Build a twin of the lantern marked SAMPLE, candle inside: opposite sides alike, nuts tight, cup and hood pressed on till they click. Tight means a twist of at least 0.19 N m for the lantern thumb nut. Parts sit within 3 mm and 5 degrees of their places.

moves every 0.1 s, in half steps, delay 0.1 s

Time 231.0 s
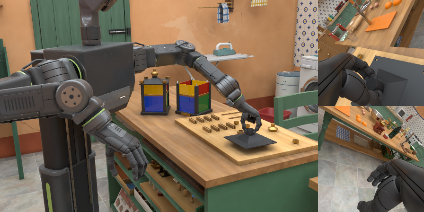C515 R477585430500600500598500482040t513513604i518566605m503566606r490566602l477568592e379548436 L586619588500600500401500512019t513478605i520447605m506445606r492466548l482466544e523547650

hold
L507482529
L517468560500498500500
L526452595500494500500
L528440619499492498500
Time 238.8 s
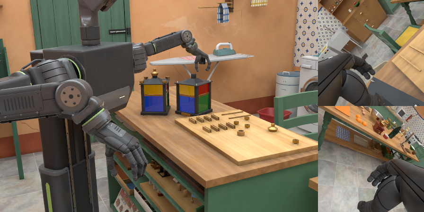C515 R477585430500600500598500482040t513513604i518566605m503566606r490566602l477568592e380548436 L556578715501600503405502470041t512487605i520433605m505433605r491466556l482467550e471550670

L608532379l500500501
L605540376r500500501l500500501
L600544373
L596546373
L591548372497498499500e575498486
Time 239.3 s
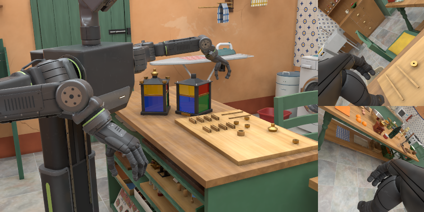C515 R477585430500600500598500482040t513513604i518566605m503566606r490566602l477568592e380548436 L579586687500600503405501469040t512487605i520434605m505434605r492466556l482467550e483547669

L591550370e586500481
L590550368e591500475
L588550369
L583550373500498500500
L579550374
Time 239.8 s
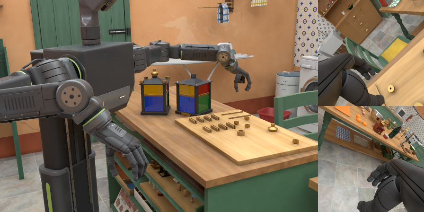C515 R477585430500600500598500482040t513513604i518566605m503566606r490566602l477568592e380548436 L596596664500600502405501468040t512487605i520434605m505434605r492466556l482467550e497547665

L579550372
L577550368497498499500
L576552362
L572552359
L570550358
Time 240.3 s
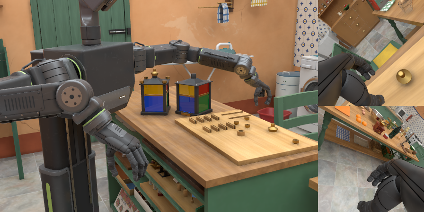C515 R477585430500600500598500482040t513513604i518566605m503566606r490566602l477568592e379548436 L613607638500600501406500466040t512487605i520434605m505434605r492466556l482467550e518547654

L567550357e598512393
L565550357499498498500
L565548357
L562544360499498498500
L551536372
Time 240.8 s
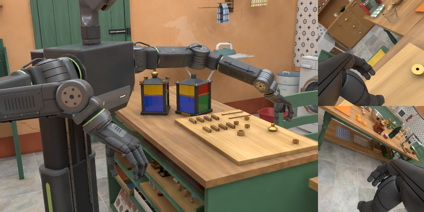C515 R477585430500600500598500482040t513513604i518566605m503566606r490566602l477568592e379547436 L629618606500600500406500465040t512487605i520434605m505434605r492466556l482467550e540551627

L539526391
L523514428
hold
hold
hold
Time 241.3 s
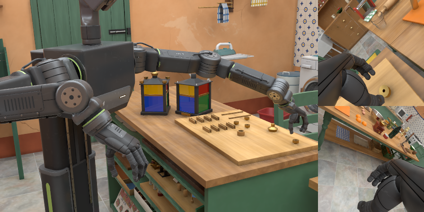C515 R477585429500600500598500482040t513513604i518566605m503566606r490566602l477568592e379547436 L634622591500600500406500465040t512487605i520434605m505434605r492466556l482467550e545555613

hold
L498498501
hold
L496500501
L495520504
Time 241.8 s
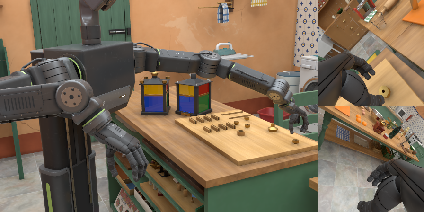C515 R477585430500600500598500482040t513513604i518566605m503566606r490566602l477568592e379547436 L634622591500600500406500465040t512487605i520434605m505434605r492466556l482467550e545555613

L494542506t500498500i500503500m500503500
L495556504t500495500i500502500m500502500
L494558502t500498500i500502500
L496540501t500496499i500502499m500502499
Lt500501500i500501500m501501500
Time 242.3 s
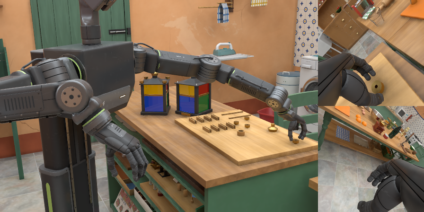C515 R477585430500600500598500482040t513513604i518566605m503566606r490566602l477568592e379547436 L633631592500600500406500465035t513484605i520436605m505436605r492466556l482467550e545559611

L496506501
Lt500499500i500502500m500502500
Lt500496500i500505500m500505500
Lt500495500
Lt500496500i500504500m500505500
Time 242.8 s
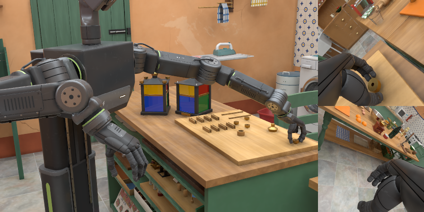C515 R477585430500600500598500482040t513513604i518566605m503566606r490566602l477568592e379547436 L633633592500600500406500465027t513481604i520441605m505441605r492466556l482467550e545561610

Lt500496500i500505500m500505500
Lt500496500i500505500m500505500
Lt500496500i500505500m500505500
Lt500501500m500499500
Lt500494498i500502499m500503498r500500499l500500499
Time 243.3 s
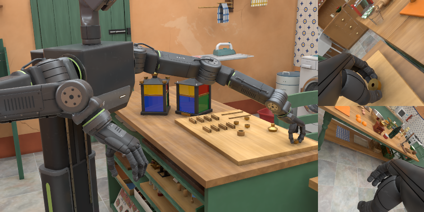C515 R477585430500600500598500482040t513513604i518566605m503566606r490566602l477568592e379547436 L633632592500600500406500465020t513478605i520446606m505445606r492466556l482467550e545561610

Lt501488497i499504499m500505498r500500498l500500498
Lt501486496i499505498m500506497r500500497
Lt501490498i499504499m499505499l501500498
Li499506498m499506498r500500498l501500498
Lt501490497r500500498
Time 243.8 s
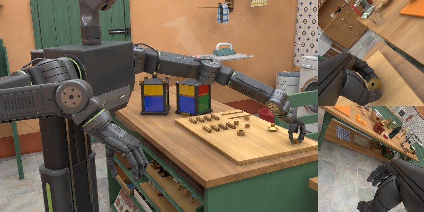C515 R477585430500600500598500482040t513513604i518566605m503566606r490566602l477568592e379547436 L633633592500600500406500465018t513477604i520446605m505446605r492467553l482467548e545561610

Lt501489497r500500498l500500498
Lr500500498l500500498
Lr500500498
Lt501488497r500500498l500500498
Lr500499498
L497500503l500499499
L497500505i499506498l500499499
Lt501487496r500499499
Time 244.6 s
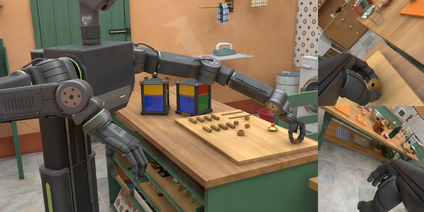C515 R477585430500600500598500482040t513513604i518566605m503566606r490566602l477568592e379547436 L633633592500600500406500465018t513476604i519446605m505446605r492466548l482466544e545561610

Li499507498m500506498l500499499
hold
Lt501487496r499499499
L498498501t501486496
L498492501
L498482501r500499500
L497464499
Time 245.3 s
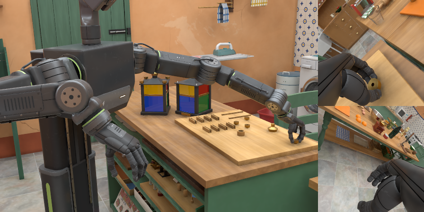C515 R477585430500600500598500482040t513513604i518566605m503566606r490566602l477568592e379547436 L633633592500600500406500465017t513476604i519446605m505446605r491464547l482465543e545561610

L497446499e505468515
L497446499
L498462501
hold
hold
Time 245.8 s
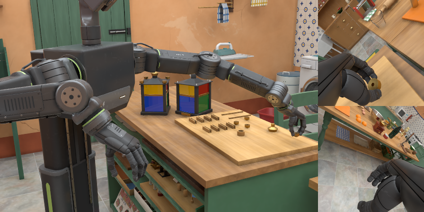C515 R477585430500600500598500482040t513513604i518566605m503566606r490566602l477568592e379548436 L633624592500600500406501465017t513476604i519446605m505446605r492464547l482465543e545556613

hold
hold
L490486528
L484474560
L474460601500496500500
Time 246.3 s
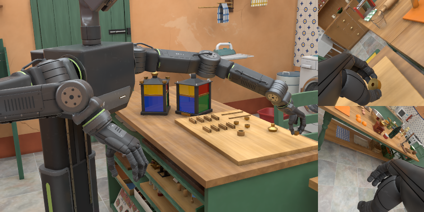C515 R477585429500600500598500482040t513513604i518566605m503566606r490566602l477568592e379548436 L633622595500600501406501465017t513476604i519446605m505446605r492464547l482465543e544554617

L465450627498492501500t500486496i499508498
L457444642498488501500
L450442646498486501500
L445442644501486502500
L443442642501484502500
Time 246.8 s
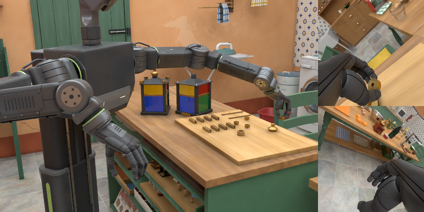C515 R477585430500600500598500482040t513513604i518566605m503566606r490566602l477568592e379548436 L626613619501600500409500459017t512476604i519446605m505446605r491464547l482465543e537550634

L441444643501484502500
L440446645500484500500
L438448646500484500500
L436450642500484500500
L436450640500484500500
